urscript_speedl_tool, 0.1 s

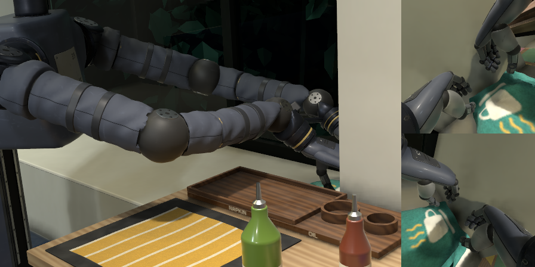R 266 526 1332, 16 99 6, 95 -14 -29, 26, tips 15 26 124, 21 67 125, 4 68 125, -13 68 122, -28 70 109. L 343 531 1413, 22 93 -30, -54 37 75, 24, tips 15 -28 124, 21 -67 125, 4 -67 125, -12 -68 122, -27 -70 110. Base. Camera 652, -2 27 96, 100 7 0

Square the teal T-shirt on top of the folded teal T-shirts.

speedl(in_tool([0.004, 0.006, -0.024, 0.00, 0.00, 0.00]), a=5) # right
rq_move(186) # right
set_thumb([0.000, 0.000, 0.000]) # right
set_index([0.000, 0.000, 0.000]) # right
set_middle([0.000, 0.000, 0.000]) # right
set_ring([0.000, 0.000, 0.000]) # right
set_little([0.000, 0.000, 0.000]) # right
speedl(in_tool([-0.002, -0.011, -0.023, 0.00, 0.00, 0.00]), a=5) # left
rq_move(181) # left
set_thumb([0.000, 0.000, 0.000]) # left
set_index([0.000, 0.000, 0.000]) # left
set_middle([0.000, 0.000, 0.000]) # left
set_ring([0.000, 0.000, 0.000]) # left
set_little([0.000, 0.000, 0.000]) # left
set_base([0.000, 0.000, 0.00])
